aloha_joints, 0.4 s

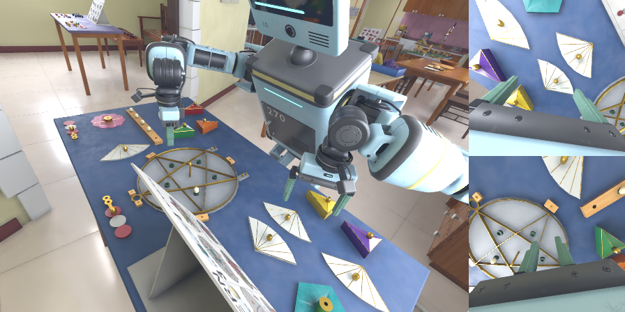R joints 130 31 -92 96 -83 92 -95, 533 -130 87, 0 0 -100, -34 -94 0, 32. L joints 130 72 -84 132 -79 99 -84, 381 308 107, 0 0 -100, 57 -82 0, 110. Torso joints 328. Base. Camera 811 449 495, -58 -57 -58, -76 63 14
[2.277, 1.252, -1.458, 2.299, -1.372, 1.722, -1.470, 1.00, 2.277, 0.533, -1.599, 1.668, -1.449, 1.602, -1.656, 0.29, 0.328, 0.000, 0.000, 0.000]

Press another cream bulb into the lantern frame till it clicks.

[2.258, 1.252, -1.473, 2.300, -1.393, 1.707, -1.473, 1.00, 2.249, 0.811, -1.588, 1.756, -1.470, 1.623, -1.787, 0.29, 0.336, 0.000, 0.000, 0.000]
